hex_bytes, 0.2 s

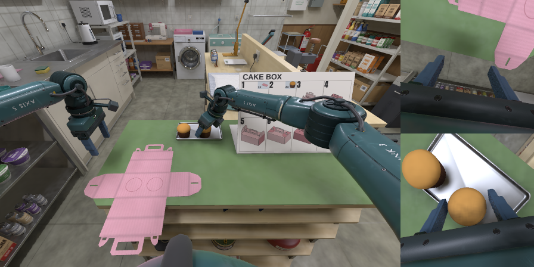R 14 434 553, -33 91 26, 62 0 78, 72. L -344 377 408, 0 100 0, 3 0 -100, 80. Base. Head -6 39. Camera 1343, 0 64 77, 100 0 0

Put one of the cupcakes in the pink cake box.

8027FF806800800800819800800800800800800461800800800800800
